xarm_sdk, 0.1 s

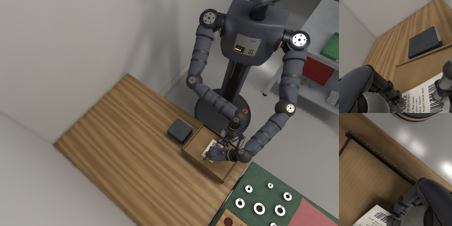R 576 40 118, 84 -25 -47, -45 14 -88, 0, tips 15 40 124, 21 50 125, 3 51 125, -13 47 122, -27 49 109. L 653 24 128, 2 -22 -97, -12 97 -22, 0, tips 15 -44 123, 21 -51 126, 5 -49 125, -12 -51 122, -27 -81 109. Base. Camera 1051 4 1386, -39 -21 -89, -39 92 -5
right.set_servo_cartesian([576.4, 40.3, 118.4, -118.2, 0.2, -106.7])
right.set_gripper_position(0)
right.move_thumb(14.9, 39.6, 123.9)
right.move_index(21.2, 49.5, 125.4)
right.move_middle(3.4, 50.7, 125.0)
right.move_ring(-12.7, 47.2, 121.9)
right.move_little(-27.2, 49.1, 109.3)
left.set_servo_cartesian([653.0, 23.6, 128.3, -167.1, -0.2, -173.1])
left.set_gripper_position(0)
left.move_thumb(14.6, -43.6, 123.3)
left.move_index(21.3, -50.9, 125.6)
left.move_middle(4.6, -49.3, 124.6)
left.move_ring(-12.5, -50.9, 121.7)
left.move_little(-27.3, -81.0, 109.1)
base.move(0.0, 0.0, 0.0)

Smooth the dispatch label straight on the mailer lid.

right.set_servo_cartesian([575.7, 40.8, 117.2, -118.2, 0.2, -106.6])
right.move_thumb(15.9, 55.5, 117.9)
right.move_index(20.0, 39.4, 121.3)
right.move_middle(4.5, 46.5, 123.1)
right.move_ring(-12.7, 47.1, 121.9)
right.move_little(-27.3, 49.1, 109.3)
left.set_servo_cartesian([652.8, 23.5, 128.3, -167.1, -0.2, -173.1])
left.move_thumb(16.8, -57.2, 117.6)
left.move_index(20.1, -41.1, 121.5)
left.move_middle(4.3, -46.7, 123.5)
left.move_ring(-12.5, -51.2, 121.6)
left.move_little(-27.3, -80.7, 109.2)
